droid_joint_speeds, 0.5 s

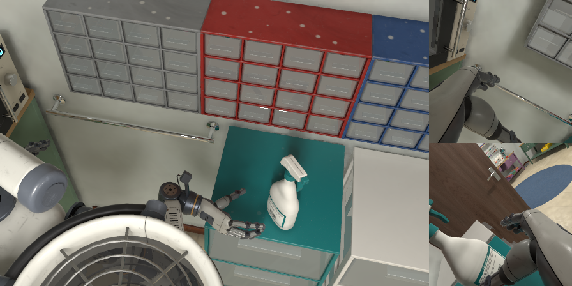R joints 0 28 -20 98 127 115 0, 342 -439 998, 54 -82 -18, -83 -55 0, 96, tips 15 -12 123, 21 106 124, 4 106 125, -13 107 122, -28 104 102. L joints -38 13 0 132 11 -18 64, 374 141 1004, 62 -65 -45, -77 -62 -16, 96, tips 15 12 123, 21 -106 124, 4 -106 125, -13 -107 122, -28 -104 102. Torso joints 688. Camera -272 -450 2070, 60 11 -79, 21 -98 2

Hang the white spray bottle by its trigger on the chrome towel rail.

[0.23, -0.28, 0.13, -0.36, -0.22, 0.01, -0.02, 0.00, 0.000, 0.000, 0.000, 0.000, 0.000, 0.000, 0.000, 0.000, 0.000, 0.000, 0.000, 0.000, 0.000, 0.000, 0.000, 0.00, 0.00, 0.00, 0.00, 0.00, 0.00, 0.00, 0.00, 0.000, 0.000, 0.000, 0.000, 0.000, 0.000, 0.000, 0.000, 0.000, 0.000, 0.000, 0.000, 0.000, 0.000, 0.000, 0.000]
